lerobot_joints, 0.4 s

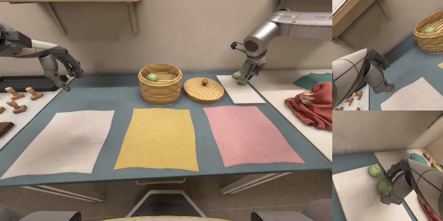R joints 102 74 -98 84 -105 83 -92, 678 -425 840, -1 0 -100, 53 -85 0, 59, tips 12 13 134, 26 88 135, 7 89 136, -11 43 71. L joints 82 104 -50 125 -89 74 -132, 471 318 954, 10 0 -99, -99 0 -10, 55, tips 13 -15 134, 24 -86 136, 7 -86 135, -11 -87 131. Torso joints 455. Base. Head 0 46. Camera 134 0 1155, 69 0 -72, 0 -100 0
{"right_j1.pos": 102.4, "right_j2.pos": 74.0, "right_j3.pos": -98.2, "right_j4.pos": 83.9, "right_j5.pos": -105.3, "right_j6.pos": 82.8, "right_j7.pos": -91.6, "right_grip.pos": 57, "right_thumb_x.pos": 12.5, "right_thumb_y.pos": 13.4, "right_thumb_z.pos": 133.8, "right_index_x.pos": 26.0, "right_index_y.pos": 88.3, "right_index_z.pos": 135.3, "right_middle_x.pos": 6.9, "right_middle_y.pos": 88.8, "right_middle_z.pos": 135.5, "right_ring_x.pos": -10.6, "right_ring_y.pos": 43.3, "right_ring_z.pos": 70.9, "left_j1.pos": 82.1, "left_j2.pos": 103.8, "left_j3.pos": -50.2, "left_j4.pos": 125.4, "left_j5.pos": -89.2, "left_j6.pos": 73.9, "left_j7.pos": -131.9, "left_grip.pos": 53, "left_thumb_x.pos": 12.7, "left_thumb_y.pos": -14.9, "left_thumb_z.pos": 134.2, "left_index_x.pos": 24.5, "left_index_y.pos": -86.0, "left_index_z.pos": 135.6, "left_middle_x.pos": 6.8, "left_middle_y.pos": -85.8, "left_middle_z.pos": 135.4, "left_ring_x.pos": -11.5, "left_ring_y.pos": -86.9, "left_ring_z.pos": 131.1, "t1.pos": 454.8, "forward.pos": 0.0, "left.pos": 0.0, "turn_left.pos": 0.0, "pan.pos": 0.0, "tilt.pos": 45.9}

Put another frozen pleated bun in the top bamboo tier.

{"right_j1.pos": 101.4, "right_j2.pos": 73.8, "right_j3.pos": -98.3, "right_j4.pos": 84.6, "right_j5.pos": -106.0, "right_j6.pos": 82.0, "right_j7.pos": -90.3, "right_grip.pos": 57, "right_thumb_x.pos": 12.8, "right_thumb_y.pos": 13.0, "right_thumb_z.pos": 133.9, "right_index_x.pos": 25.9, "right_index_y.pos": 88.5, "right_index_z.pos": 135.4, "right_middle_x.pos": 6.9, "right_middle_y.pos": 89.0, "right_middle_z.pos": 135.6, "right_ring_x.pos": -10.6, "right_ring_y.pos": 43.8, "right_ring_z.pos": 70.4, "left_j1.pos": 82.1, "left_j2.pos": 103.7, "left_j3.pos": -50.1, "left_j4.pos": 125.3, "left_j5.pos": -89.2, "left_j6.pos": 73.9, "left_j7.pos": -131.9, "left_grip.pos": 53, "left_thumb_x.pos": 12.3, "left_thumb_y.pos": -14.3, "left_thumb_z.pos": 133.9, "left_index_x.pos": 24.5, "left_index_y.pos": -86.2, "left_index_z.pos": 135.6, "left_middle_x.pos": 6.8, "left_middle_y.pos": -85.9, "left_middle_z.pos": 135.3, "left_ring_x.pos": -11.5, "left_ring_y.pos": -86.3, "left_ring_z.pos": 131.1, "t1.pos": 454.8, "forward.pos": 0.0, "left.pos": 0.0, "turn_left.pos": 0.0, "pan.pos": 0.0, "tilt.pos": 45.8}
